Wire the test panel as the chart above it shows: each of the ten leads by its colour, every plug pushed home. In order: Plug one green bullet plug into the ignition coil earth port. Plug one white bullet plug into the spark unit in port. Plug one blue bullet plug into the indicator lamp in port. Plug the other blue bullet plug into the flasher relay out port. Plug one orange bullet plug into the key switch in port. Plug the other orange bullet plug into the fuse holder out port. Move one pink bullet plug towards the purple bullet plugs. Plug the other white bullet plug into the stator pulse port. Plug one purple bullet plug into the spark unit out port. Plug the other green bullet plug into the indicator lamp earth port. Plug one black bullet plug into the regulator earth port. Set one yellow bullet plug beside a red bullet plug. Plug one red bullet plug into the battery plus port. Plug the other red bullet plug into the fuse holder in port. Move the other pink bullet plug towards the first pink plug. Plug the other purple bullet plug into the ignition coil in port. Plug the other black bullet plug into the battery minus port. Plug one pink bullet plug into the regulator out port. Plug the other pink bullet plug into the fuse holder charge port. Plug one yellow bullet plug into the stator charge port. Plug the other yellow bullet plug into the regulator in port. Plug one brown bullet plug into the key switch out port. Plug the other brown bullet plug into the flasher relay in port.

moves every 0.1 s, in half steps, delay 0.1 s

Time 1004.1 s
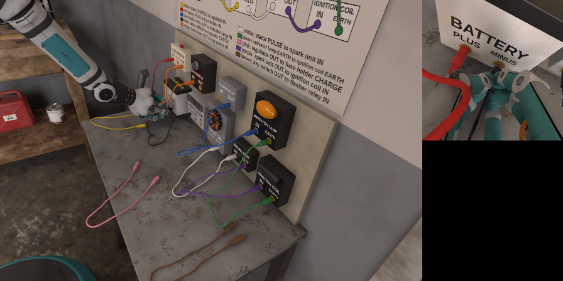C536 R462627468564557552529546416005t500490647i510497646m505508647r493510647l488495648e382510389

R517498506
R516500508
R512498507
hold
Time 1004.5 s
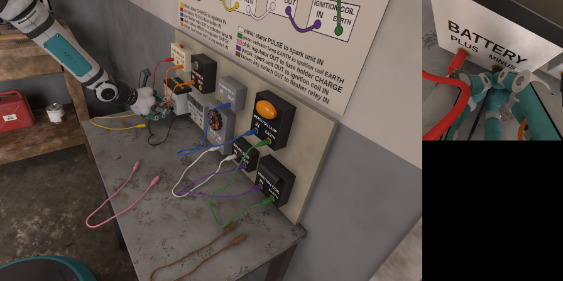C536 R464627469564557552529546416005t500490647i510497646m505509647r493510647l488495648e382511389

hold
R509498503
R508498503
R504498499
R503498499
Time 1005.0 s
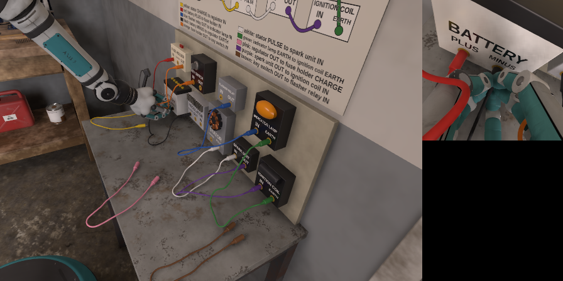C536 R463626469564557552528546416005t500490647i509497646m505509647r493510647l488495648e382511389

R499498496
R498498495
R498500495
hold
